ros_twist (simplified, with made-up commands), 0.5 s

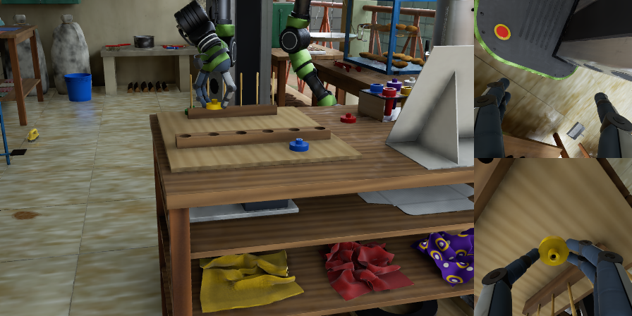R 379 -446 878, 3 -2 -100, -90 -43 -2, 38, tips 0 -28 145, 12 28 146, -12 27 147. L 37 206 525, -38 -14 -91, -86 -31 41, 126, tips 0 75 145, 12 -74 147, -12 -74 146. Base. Camera 1486 -1169 1179, -76 55 -33, 58 81 1

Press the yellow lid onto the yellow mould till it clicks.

right_twist: {linear: {x: 0.100, y: 0.214, z: 0.028}, angular: {x: -0.01, y: -0.06, z: 0.68}}
right_gripper: {position: 0.023}
right_thumb: {thumb_x: 0.000, thumb_y: 0.000, thumb_z: 0.000}
right_index: {index_x: 0.000, index_y: 0.000, index_z: 0.000}
right_middle: {middle_x: 0.000, middle_y: 0.000, middle_z: 0.000}
left_twist: {linear: {x: 0.000, y: 0.000, z: 0.000}, angular: {x: 0.00, y: 0.00, z: 0.00}}
left_gripper: {position: 0.126}
left_thumb: {thumb_x: 0.000, thumb_y: 0.000, thumb_z: 0.000}
left_index: {index_x: 0.000, index_y: 0.000, index_z: 0.000}
left_middle: {middle_x: 0.000, middle_y: 0.000, middle_z: 0.000}
cmd_vel: {linear: {x: 0.000, y: 0.000}, angular: {z: 0.000}}
